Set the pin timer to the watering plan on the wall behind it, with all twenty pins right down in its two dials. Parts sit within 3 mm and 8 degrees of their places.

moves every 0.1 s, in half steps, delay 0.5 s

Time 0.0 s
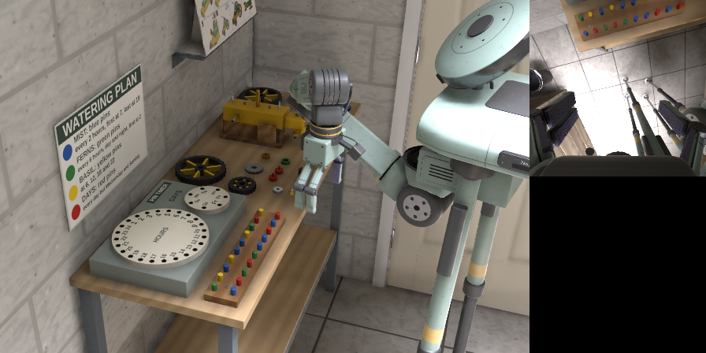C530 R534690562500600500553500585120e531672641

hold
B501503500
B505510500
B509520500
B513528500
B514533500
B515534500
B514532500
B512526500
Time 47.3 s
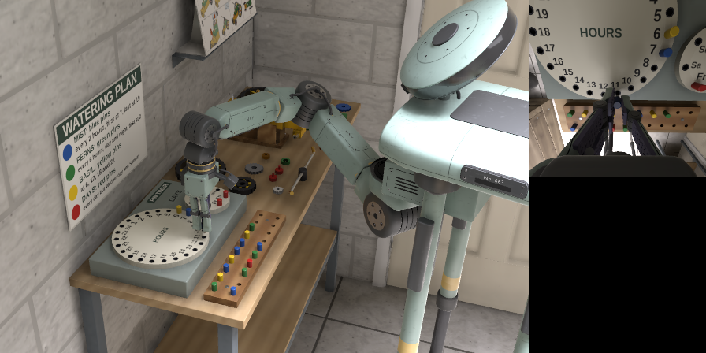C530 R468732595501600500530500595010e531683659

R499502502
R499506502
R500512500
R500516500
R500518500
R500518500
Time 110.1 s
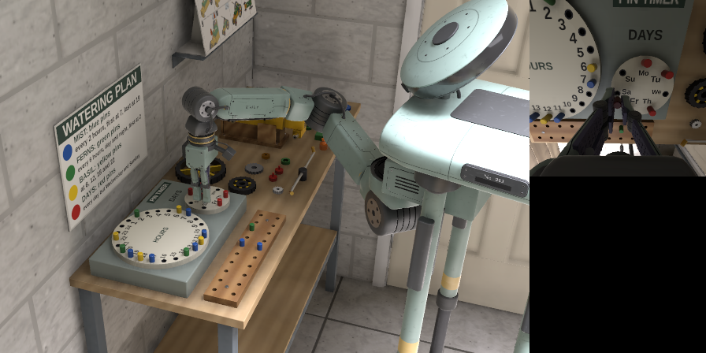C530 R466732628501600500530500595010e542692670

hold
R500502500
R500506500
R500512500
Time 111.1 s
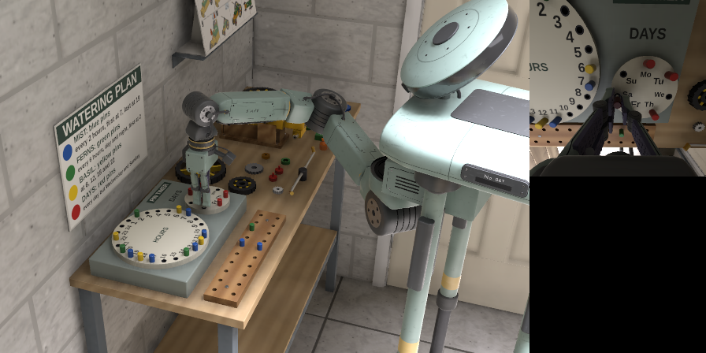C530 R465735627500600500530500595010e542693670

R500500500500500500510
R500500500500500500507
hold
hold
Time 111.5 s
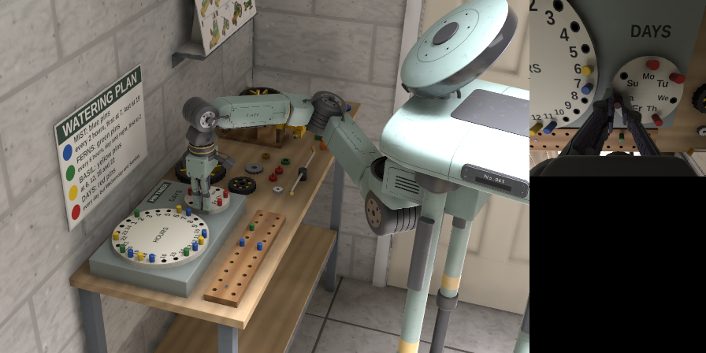C530 R465738627500600500530500595010e543695671

R500492500500500500505
R500474500
R513462498
R538458493
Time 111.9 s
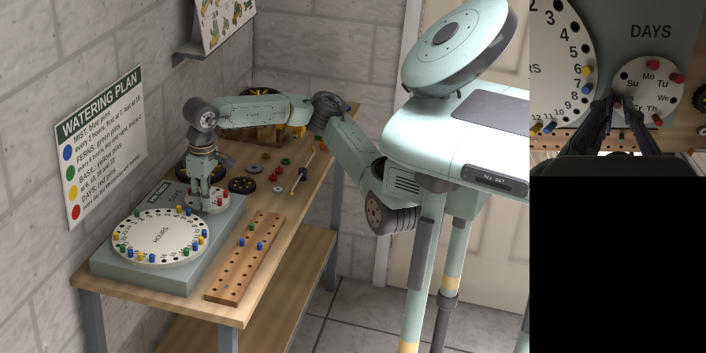C530 R465738627500600500530500595017e543695671

R566470485
R591492481
R601516479500500500500
R601538479
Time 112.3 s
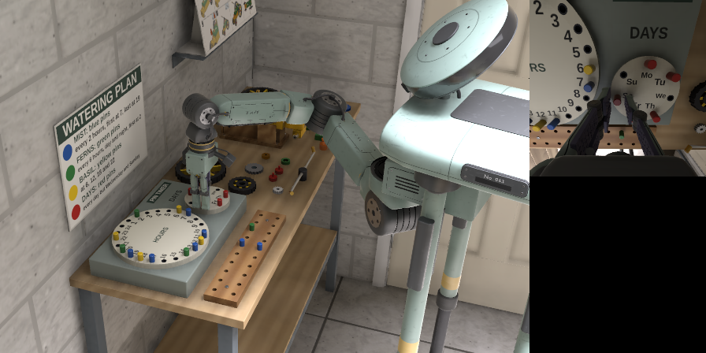C530 R466734627500600500530500595022e543693670

R579556482
R553570488
R526568494
R511556496
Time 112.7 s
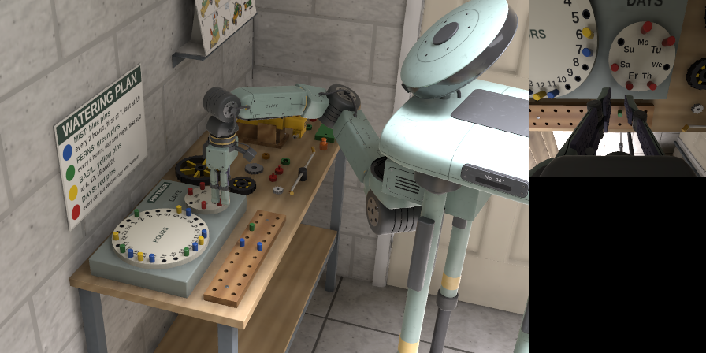C530 R481730624499600500530500595022e551691673

R503536500
R500520500
R500508500
hold
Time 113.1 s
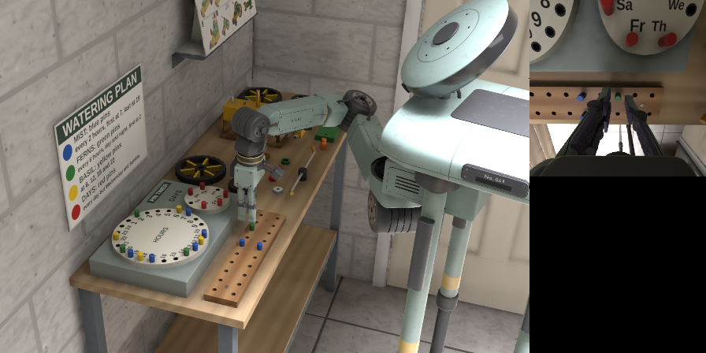C530 R495742621499600500530500595022e563696678

hold
hold
R499500502500500500478
hold
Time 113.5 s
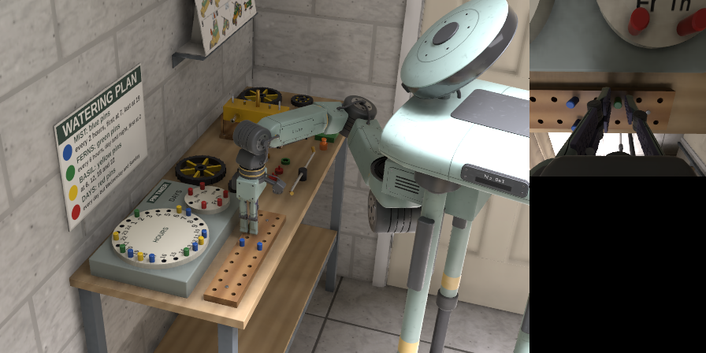C530 R496749621500600500530500595022e564701679

R500500500
hold
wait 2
R500492500
R500478500
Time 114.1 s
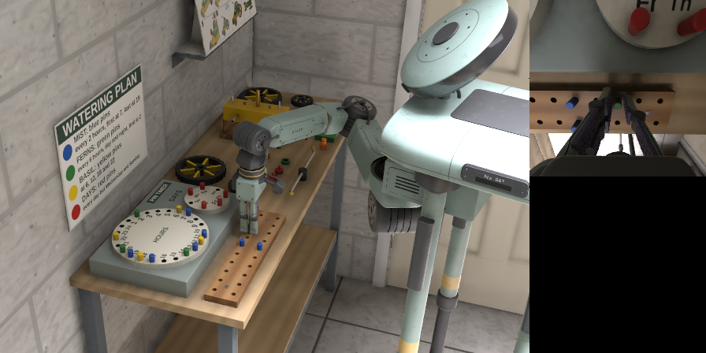C530 R496749621500600500530500595016e564701679

R496456499
R489436498
R471430494
R450438491
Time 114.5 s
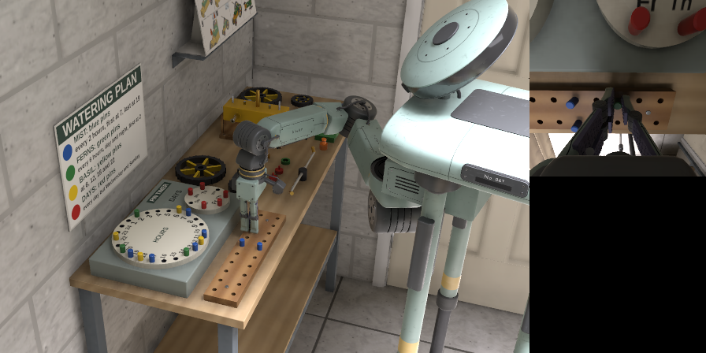C530 R496749621500600500530500595011e564701679

R430452487
R421470484e434470469
R414482483
R414490483
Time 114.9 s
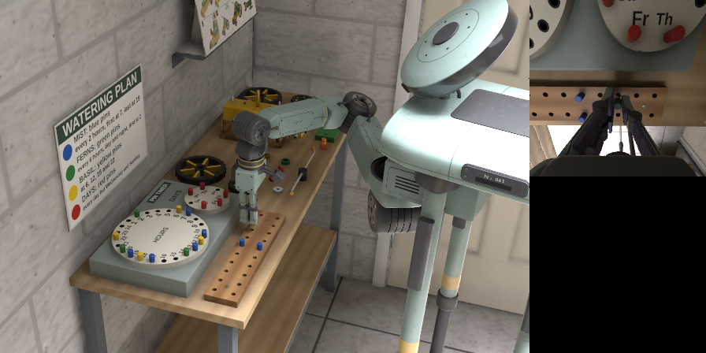C530 R495740620500600500530500595011e563697678

R417502483
R425512486
R448520492
R476522497
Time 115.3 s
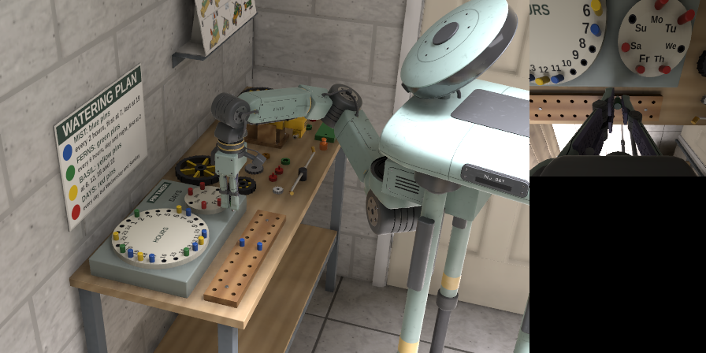C530 R482730618501600500530500595011e550690672

R494518500
R500510500
R500504500
hold
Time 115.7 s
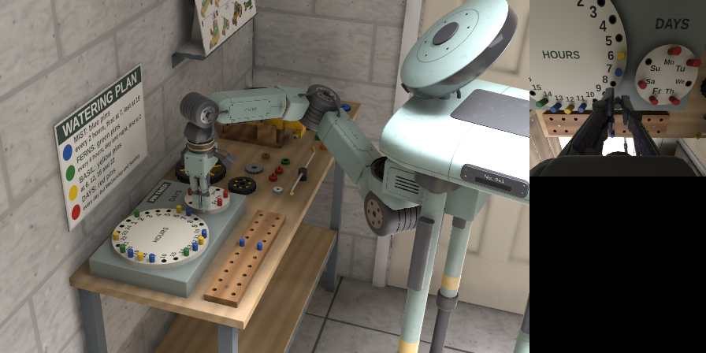C530 R465729615501600500530500595011e536688665

hold
R500504500
R498508499
R498512499
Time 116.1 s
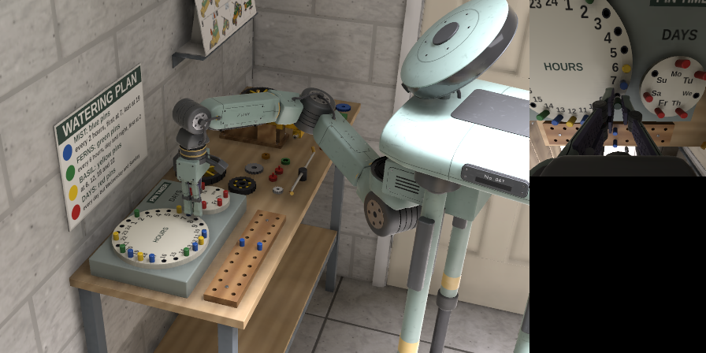C530 R461733614500600500530500595011e534690665

R500516500
R500518500
R500516500
R500510500
